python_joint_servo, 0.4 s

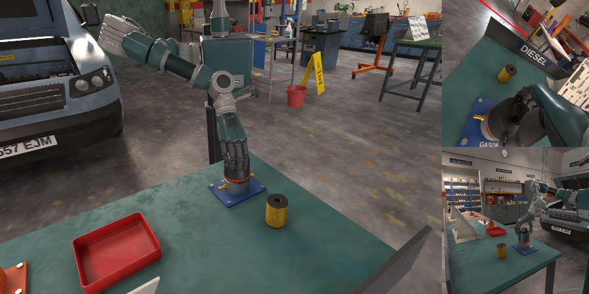R joints 115 30 -122 118 -120 57 -90, 517 -12 115, -1 -1 -100, 99 17 -1, 73, tips 17 4 125, 22 92 125, 4 92 125, -12 86 121, -28 88 109. Torso joints 680. Base. Camera 1160 -119 531, -86 8 -50, 11 99 -3
arm.servo_j([2.011, 0.525, -2.136, 2.056, -2.093, 1.001, -1.566])
arm.gripper.move(0.073)
arm.move_thumb(0.017, 0.004, 0.125)
arm.move_index(0.022, 0.092, 0.125)
arm.move_middle(0.004, 0.092, 0.125)
arm.move_ring(-0.012, 0.086, 0.121)
arm.move_little(-0.028, 0.088, 0.109)
torso.move(0.680)
base.move(0.000, 0.000, 0.000)

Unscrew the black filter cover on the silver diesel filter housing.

arm.servo_j([2.085, 0.616, -2.261, 1.970, -1.712, 0.507, -2.510])
arm.gripper.move(0.058)
arm.move_thumb(0.016, 0.040, 0.120)
arm.move_index(0.020, 0.067, 0.124)
arm.move_middle(0.004, 0.080, 0.124)
arm.move_ring(-0.013, 0.083, 0.121)
